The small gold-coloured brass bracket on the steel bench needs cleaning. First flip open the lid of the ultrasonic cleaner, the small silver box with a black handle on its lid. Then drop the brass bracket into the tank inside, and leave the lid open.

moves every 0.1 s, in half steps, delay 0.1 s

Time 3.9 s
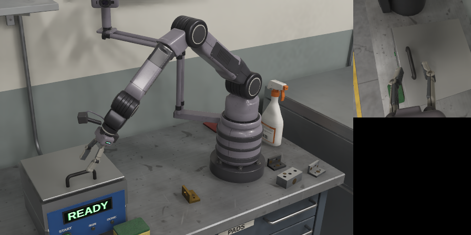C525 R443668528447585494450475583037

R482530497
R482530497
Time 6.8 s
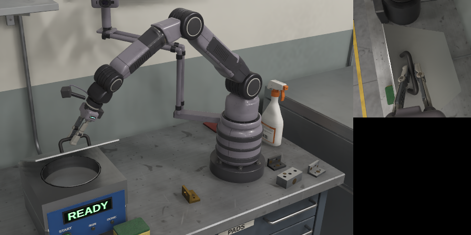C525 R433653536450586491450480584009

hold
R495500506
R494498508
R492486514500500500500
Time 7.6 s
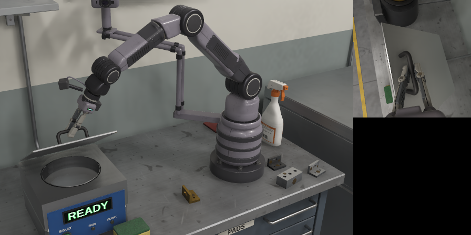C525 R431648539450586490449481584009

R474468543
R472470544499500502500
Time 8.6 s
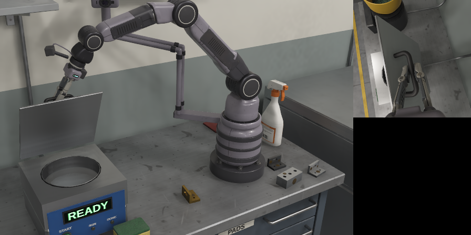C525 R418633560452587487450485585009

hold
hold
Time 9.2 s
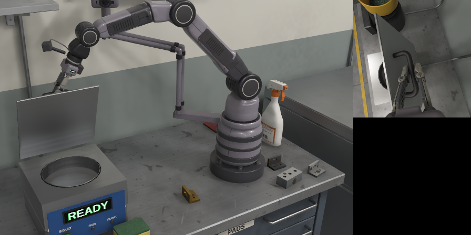C525 R415632565452587486449486585009

R470498548498500499500
R471500546
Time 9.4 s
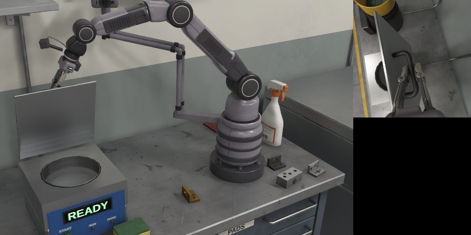C525 R412631569453587486449487585009

R474502543
R473502540500498500500
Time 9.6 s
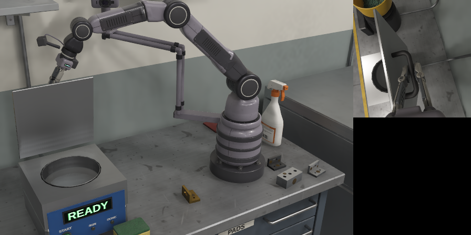C525 R410631574453587485449487585009

R473504540498498499500
R476506537
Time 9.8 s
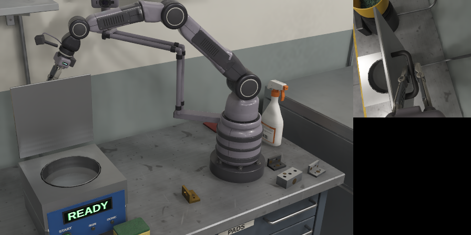C525 R407631578454587485449488585009

R479508532
R489506519
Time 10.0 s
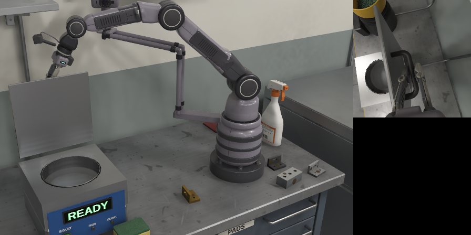C525 R405632581454588484449489585009

R494504508
hold
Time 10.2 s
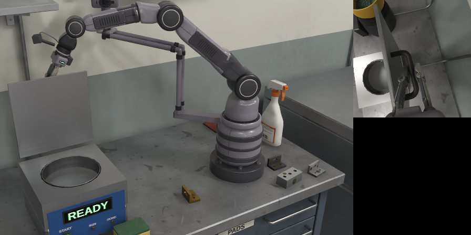C525 R404632583454587484449489585009

hold
R499502502500500500514
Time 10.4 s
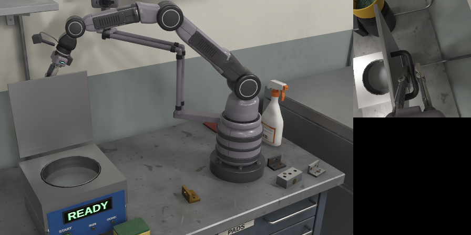C525 R404632583454587484449489585009

R499502502500500500508
hold
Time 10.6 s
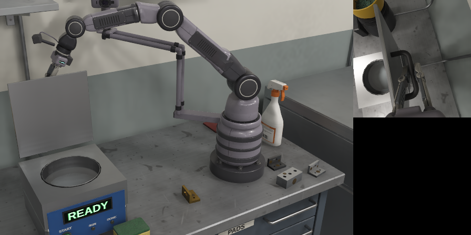C525 R404633583454587484449489585010

hold
hold
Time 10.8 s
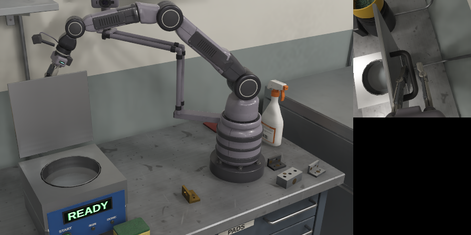C525 R404633583454587484449489585017

hold
R508486503
R516472505
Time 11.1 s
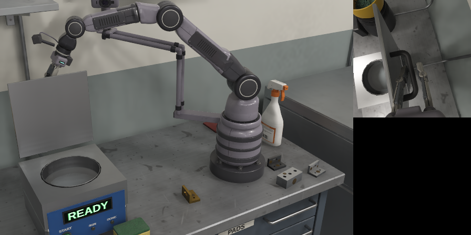C525 R404633583454587484449489585017

R521464505
R521464505
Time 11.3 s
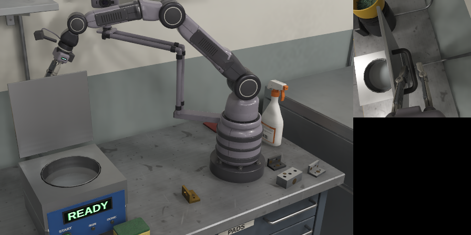C525 R406630584454587484449489585017

R520468507
R520468507
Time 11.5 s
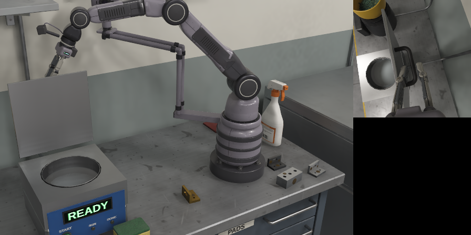C525 R408625584454587484449489585017

R521466505
R518466506
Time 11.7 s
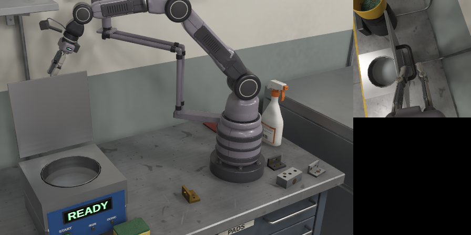C525 R410622585454587484449489585017

R510480503
R504492501
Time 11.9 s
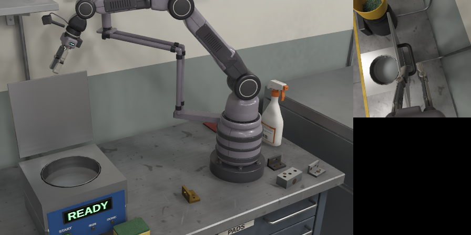C525 R412619586454587484449489585017

hold
R500500500
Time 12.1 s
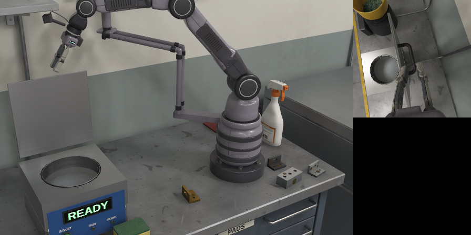C525 R413618586454587484449489585017

R501500498
R514494491500500497500
R531488481502500494500
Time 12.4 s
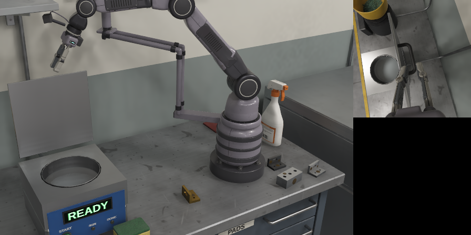C525 R413618586454587484449489585017

R541484475503502492500
R541486475503502492500
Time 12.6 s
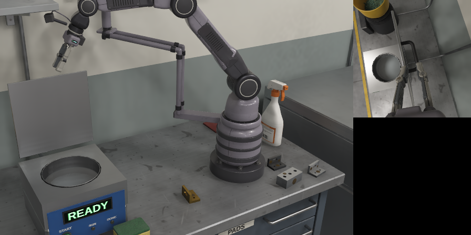C525 R416617584456588485449489585017

R546490474503502492500
R552494476502502491503
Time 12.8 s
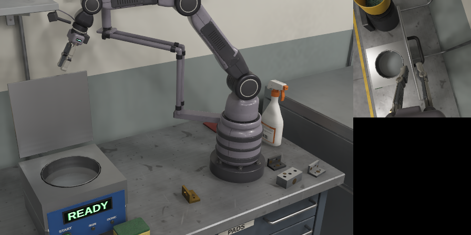C525 R420615581458590486449490586017

R558498475503500490500
R561504475504500491509
